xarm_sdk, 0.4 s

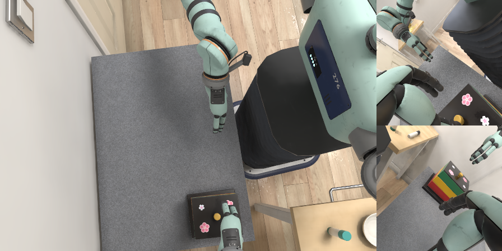R 328 -13 152, 0 0 -100, 21 98 0, 81, tips 12 -10 103, 18 89 104, 3 89 105. L 376 268 204, -3 -4 -100, 16 99 -4, 51, tips 13 -8 105, 18 -71 105, 4 -71 106. Base. Camera 440 169 918, -3 -21 -98, -97 23 -2
right.set_servo_cartesian([328.4, -13.3, 151.9, 179.9, 0.2, 167.9])
right.set_gripper_position(850)
right.move_thumb(12.3, -10.1, 103.4)
right.move_index(17.8, 88.6, 104.4)
right.move_middle(3.2, 89.4, 105.3)
left.set_servo_cartesian([376.4, 268.5, 204.4, -177.5, -1.1, 171.0])
left.set_gripper_position(541)
left.move_thumb(12.8, -7.5, 104.9)
left.move_index(17.8, -71.5, 105.5)
left.move_middle(3.5, -71.4, 105.8)
base.move(0.0, 0.0, 0.0)

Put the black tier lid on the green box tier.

right.set_servo_cartesian([328.2, -13.3, 152.0, 179.9, 0.2, 167.9])
right.move_thumb(12.3, -10.3, 103.4)
right.move_index(17.7, 88.8, 104.4)
right.move_middle(3.2, 89.5, 105.2)
left.set_servo_cartesian([353.5, 282.3, 230.4, -178.8, -0.8, 177.1])
left.set_gripper_position(702)
left.move_thumb(12.7, 1.7, 105.0)
left.move_index(17.8, -80.5, 105.6)
left.move_middle(3.5, -80.7, 105.8)
base.move(0.1, 0.1, 0.0)
